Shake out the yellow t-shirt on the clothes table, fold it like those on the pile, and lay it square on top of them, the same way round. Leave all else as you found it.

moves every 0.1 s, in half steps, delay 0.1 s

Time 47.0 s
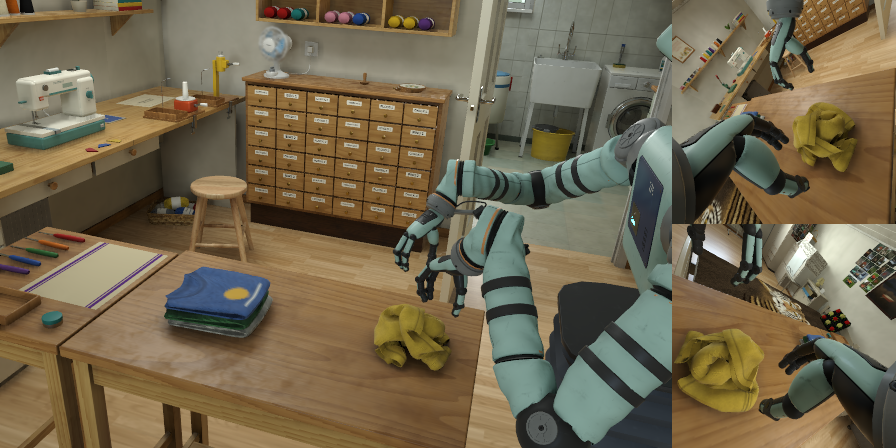C523 R550642519500600495411497455047t513509604i518569605m503570605e627615575 L555637472502600499563498422051t512492604i518429606m503429605e579634393

R500508494508496500500 L506520498
L504508498498500500500
R502500498 L502500498
hold
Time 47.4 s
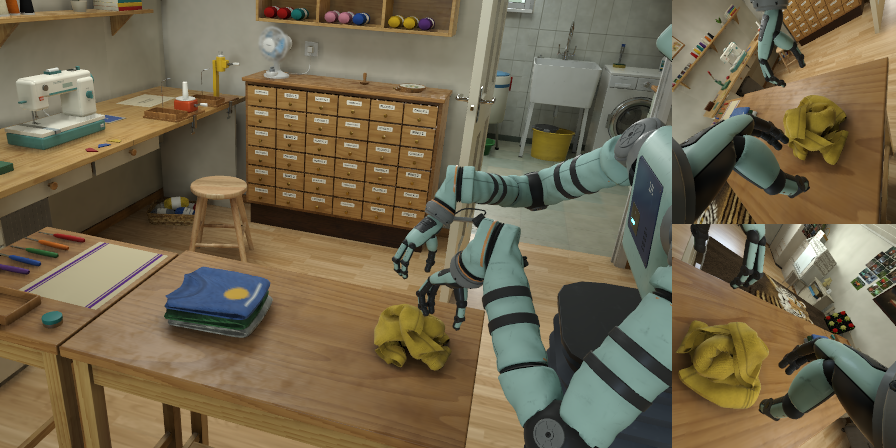C523 R550643519500600500412499453047t513509604i518569605m503570605e627616575 L556641471503600496562495422051t512492604i518429606m503429605e580635393

hold
R500496498500498500500t500503500i500498500m500498500
R500496500500496500500t500504500m500499500
R502498500500492500500t500513499i500492499m500496499
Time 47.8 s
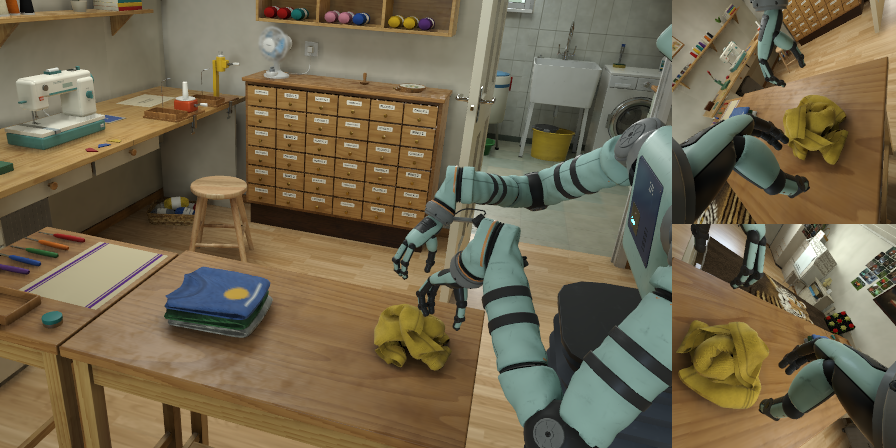C523 R550644518500600500412499452046t513510604i518568605m503569605e626615575 L556641471503600496562495422051t512492604i518429606m503429605e580635393

R500498500498490502500t500503500i500498500m500499500
R500498500498486504500t500498500i500501500m500499500
R500500498498482504500
R498502498496480502500
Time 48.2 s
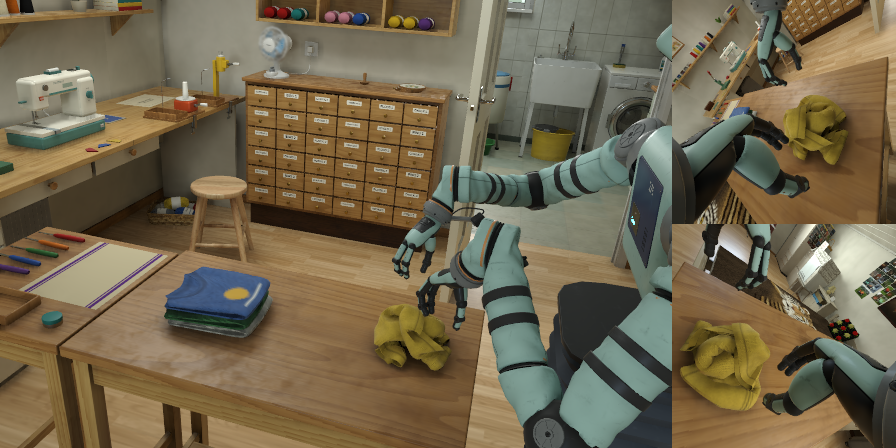C523 R550644519498600498417497444039t513514604i518566605m503567605e627615575 L556641471503600496562495422051t512492604i518429606m503429605e580635393

R498502498496478502500
R498504498496476504500
R498506496496476504500
R498508496496476504500
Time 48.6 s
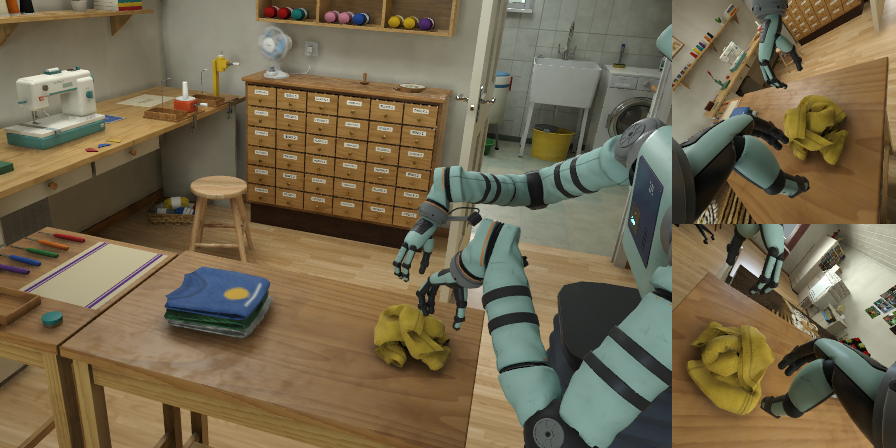C523 R549645518497600494429494430042t513513604i518567605m503567605e627615575 L556641471503600496562495422051t512492604i518429606m503429605e580635393

R498510496496476504500
R496512494496476504500e493514486
R496514494496476504500
R498516494496476504500
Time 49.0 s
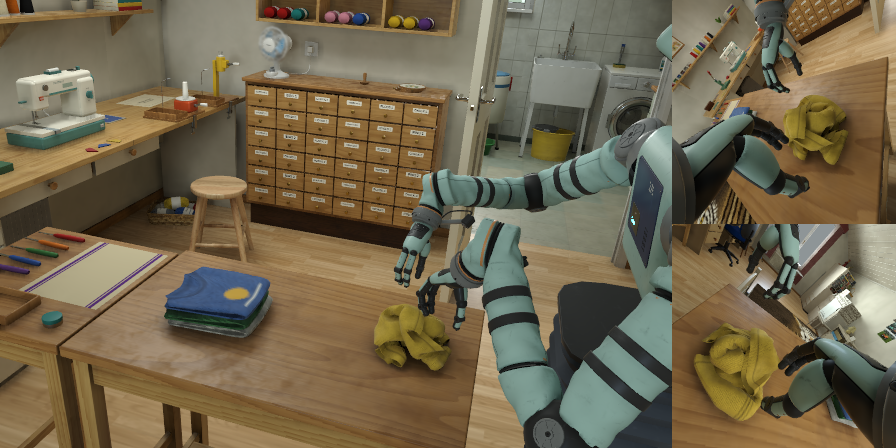C523 R548648517496599490443490418042t513513604i518567605m503567605e625618573 L556641471503600496562495422051t512492604i518429606m503429605e580635393

R498516494496476504500
R498516494496476504500
R498518492496476504500
R496520492496476504500
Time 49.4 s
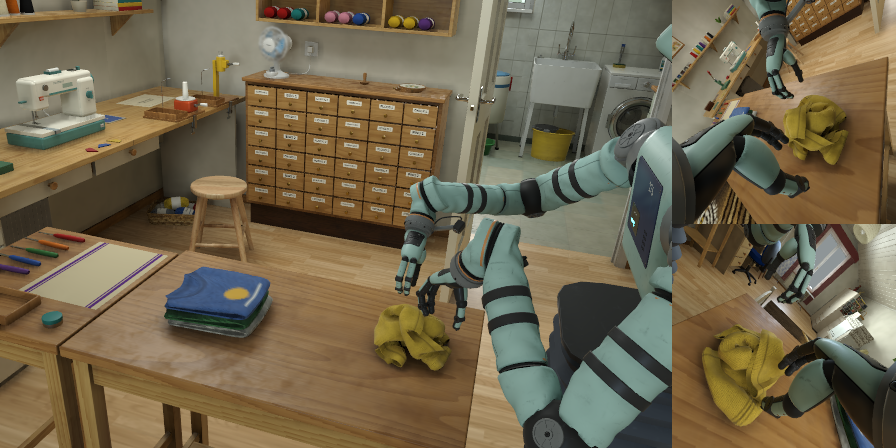C523 R547653516495599486460485410042t513513604i518567605m503567605e623619570 L556641471503600496562495422051t512492604i518429606m503429605e580635393

R496522494498476504500
R498526492498480502500
R498528492496482502500
R498528494496486502500
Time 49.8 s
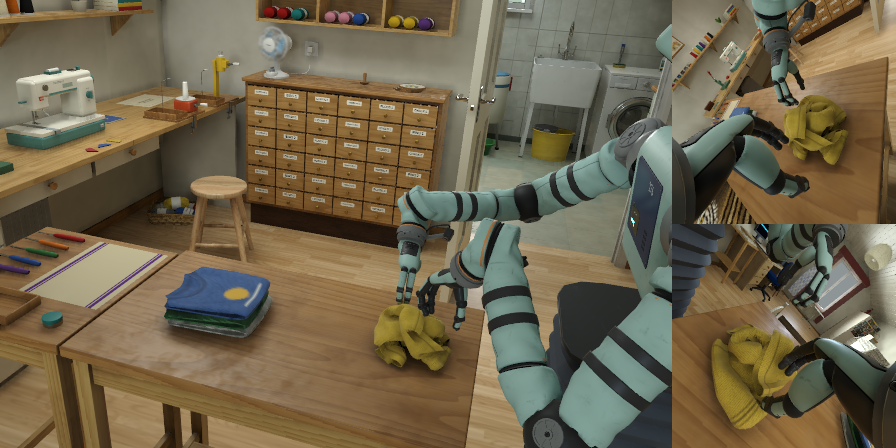C523 R546659514496598482476482405042t513513604i518567605m503567605e620621565 L556641471503600496562495422051t512492604i518429606m503429605e580635393

R500526494498488500500
R500520494500492500500
R500512496500494500500
hold
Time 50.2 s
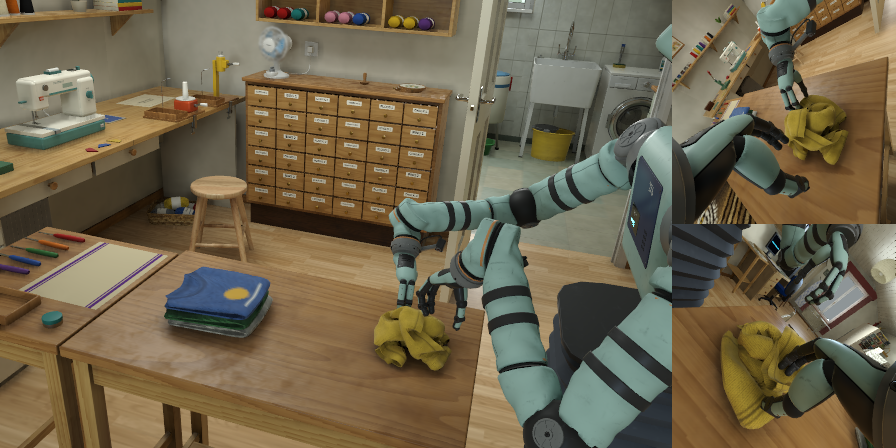C523 R545665513497598480484480403042t513513604i518567605m503567605e618622562 L556641471503600496562495422051t512492604i518429606m503429605e580635393

R502500498
hold
hold
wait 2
R502492500498500502500t500503500i500497500m500498500
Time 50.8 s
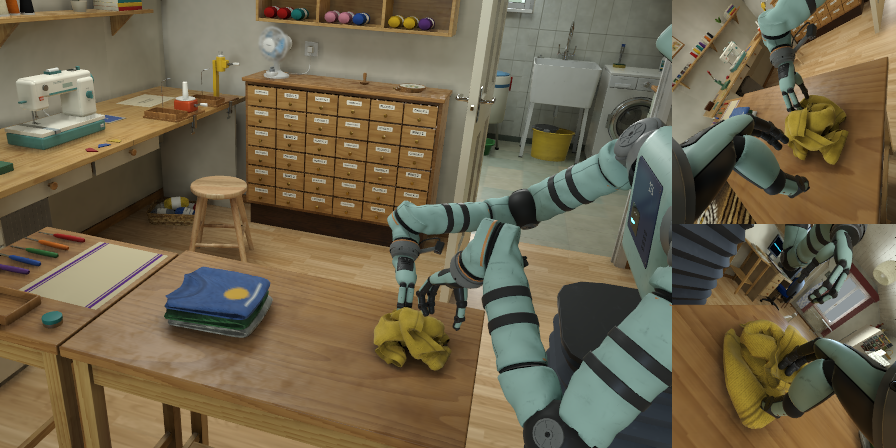C523 R545665513497598480485480403042t513513604i518567605m503567605e618622562 L556641471503600496562495422051t512492604i518429606m503429605e580635393

R500490500t500505500i500495500m500496500
R500492500i500495500m500496500
Rt500504500i500495500m500496500
Rt500504500i500495500m500496500
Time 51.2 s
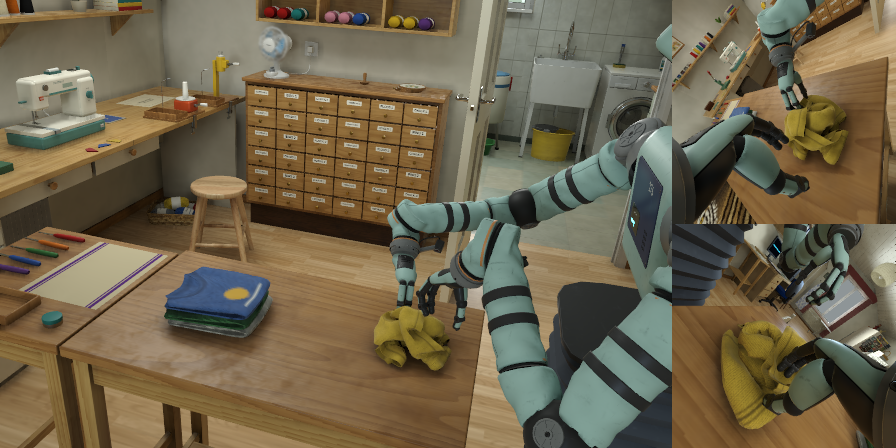C523 R545664513497598479485479403032t513517604i518561605m503563605e618622562 L556641471503600496562495422051t512492604i518429606m503429605e580635393

Ri500495500m500496500
Rt500503500i500495500m500496500
Rt500503500i500495500m500496500
Rt500503500i500495500m500496500
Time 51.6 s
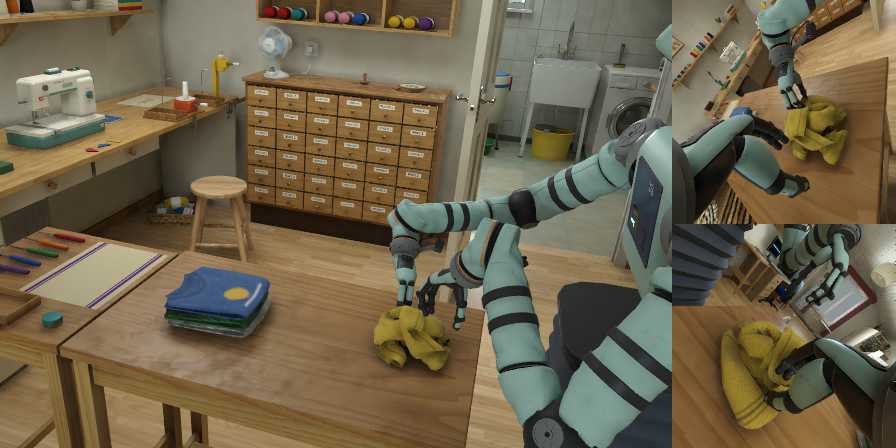C523 R545664513497598479485479403023t513521604i518555605m503558605e618622562 L556641471503600496562495422051t512492604i518429606m503429605e580635393

Rt500504500i500495500m500496500
Ri500495500m500496500
Rt500504500i500495500m500496500
Rt499504500i500494500m500496500
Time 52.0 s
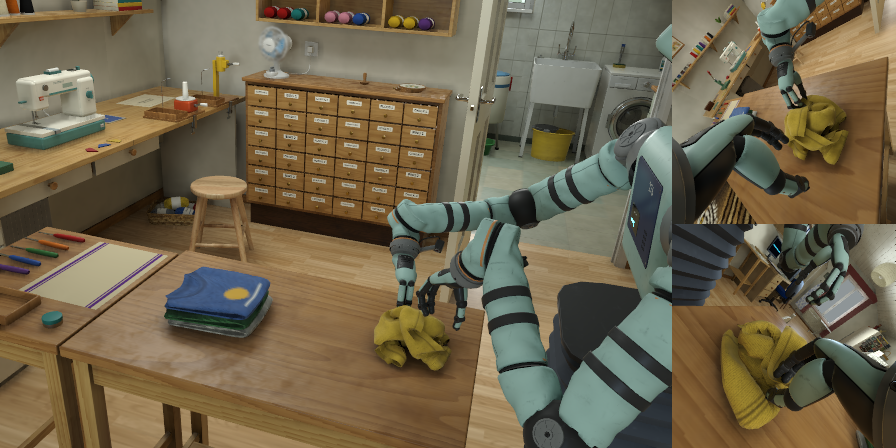C523 R545664513497598479485479403014t513524604i518549606m503553605e618622562 L556641471503600496562495422051t512492604i518429606m503429605e580635393

Rt499504500i500494500m500496500
Rt500504500i500494499m500496500
Rt500504500i500494499m500496500
Rt500504500i500495499m500495500
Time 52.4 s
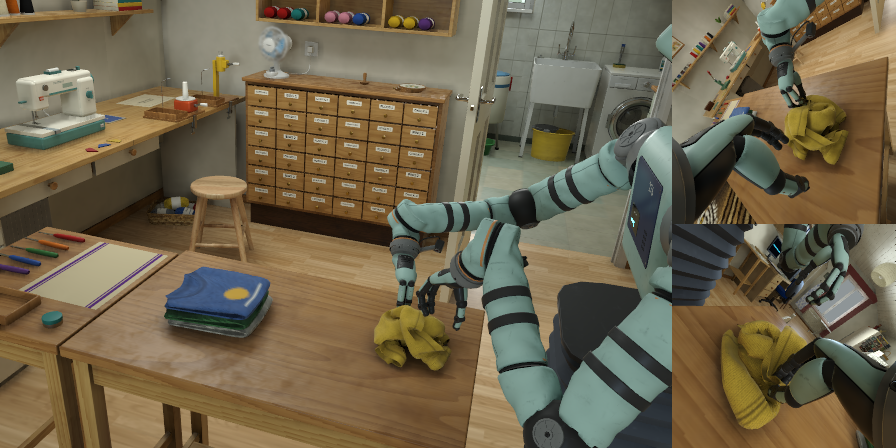C523 R545664513497598479485479403004t513529604i518543605m503548605e618622562 L556641471503600496562495422051t512492604i518429606m503429605e580635393

Rt500505500i500495499m500495500
Rt500506500m500495500
Rt500507500m500495500
Rt500503499m500494500
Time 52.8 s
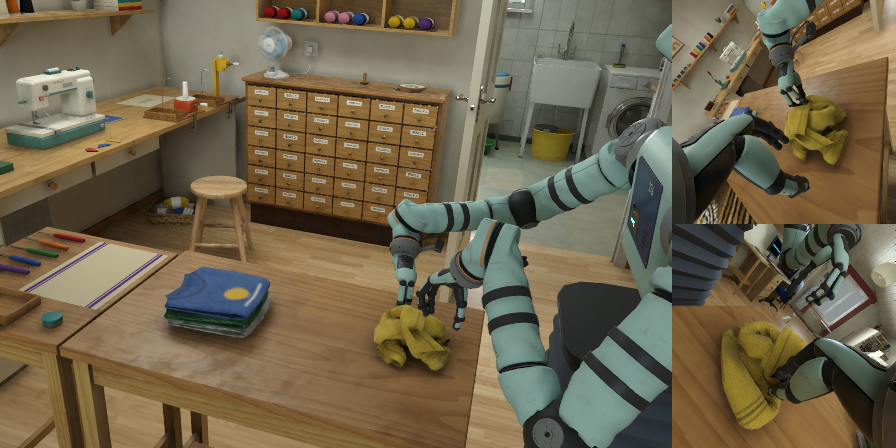C523 R545664513497598479485479403001t512530606i519542606m503544606e618622562 L556641471503600496562495422051t512492604i518429606m503429605e580635393

Rt500507498m500498499
Rt501516495i498490496m501495497
Rt502524492i497486494m501494496
Rt503528488i496483491m501492495
Rt503528488
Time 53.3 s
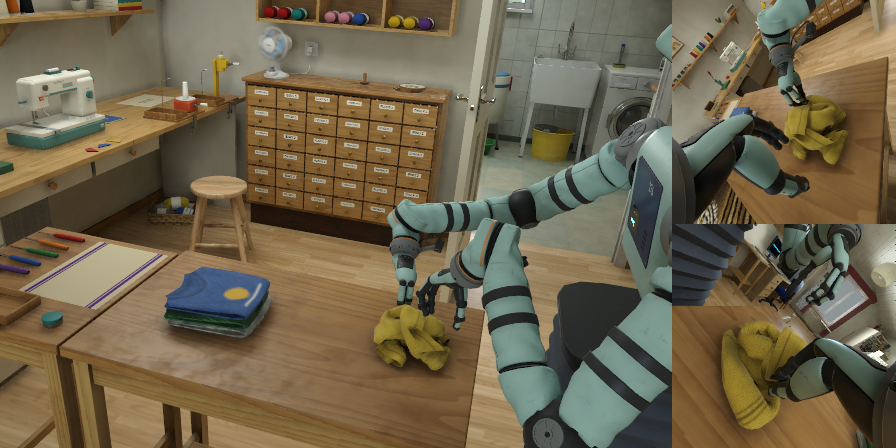C523 R545664513497598479485479403000t512530606i519541605m504542606e618622562 L556641471503600496562495422051t512492604i518429606m503429605e580635393

hold
R502496498
R502492498500502500500
R502488500500504500500
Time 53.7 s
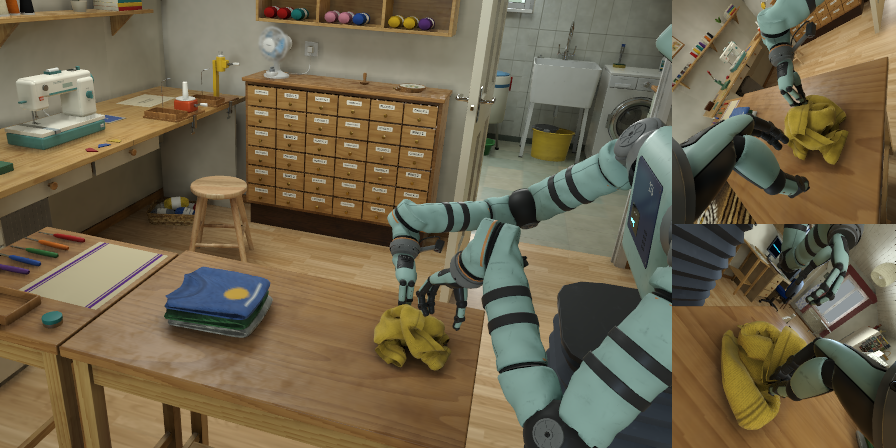C523 R545664513497598479484479404000t512531606i519541605m505543606e618622562 L556641471503600496562495422051t512492604i518429606m503429605e580635393

R502482500500506500500
R502476498500508500500
R502470498500510502500
R502466500500514500500
